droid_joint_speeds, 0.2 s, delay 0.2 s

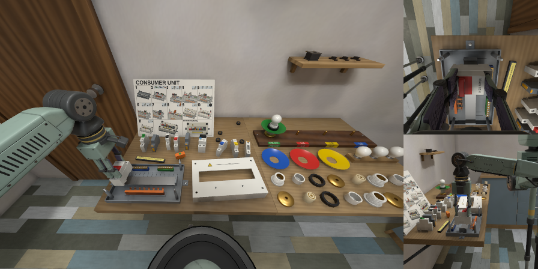R joints -106 104 74 114 70 97 79, 518 302 112, 0 -1 -100, 100 -2 0, 44. Torso joints 581. Base. Head 0 42. Camera 239 0 517, 74 0 -67, 0 -100 0

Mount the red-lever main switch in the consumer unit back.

[0.00, 0.00, 0.00, 0.00, 0.00, 0.00, 0.00, 0.71, 0.000, 0.000, 0.000, 0.00, 0.00, 0.00]
